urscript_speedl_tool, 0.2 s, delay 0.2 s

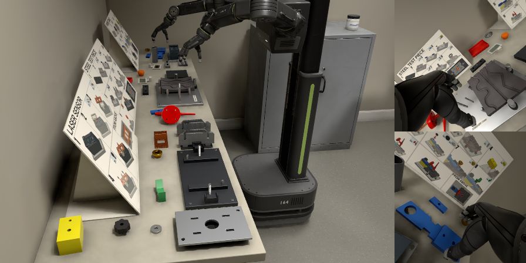R -230 565 2294, 1 100 0, -100 1 -1, 70, tips 12 -2 104, 18 81 105, 3 81 105, -11 81 102, -23 82 89. L -29 475 1572, 0 100 0, 99 0 13, 65, tips 12 0 105, 17 -78 106, 3 -78 106, -10 -79 102, -23 -78 91. Base. Camera 644, 0 47 88, 100 0 0

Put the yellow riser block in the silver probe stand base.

speedl(in_tool([0.000, 0.002, 0.001, 0.00, 0.00, 0.00]), a=5) # right
rq_move(36) # right
set_thumb([0.000, 0.000, 0.000]) # right
set_index([0.000, 0.000, 0.000]) # right
set_middle([0.000, 0.000, 0.000]) # right
set_ring([0.000, 0.000, 0.000]) # right
set_little([0.000, 0.000, 0.000]) # right
speedl(in_tool([0.000, 0.000, 0.000, 0.00, 0.00, 0.00]), a=5) # left
rq_move(31) # left
set_thumb([0.000, 0.000, 0.000]) # left
set_index([0.000, 0.000, 0.000]) # left
set_middle([0.000, 0.000, 0.000]) # left
set_ring([0.000, 0.000, 0.000]) # left
set_little([0.000, 0.000, 0.000]) # left
set_base([0.000, 0.000, 0.00])
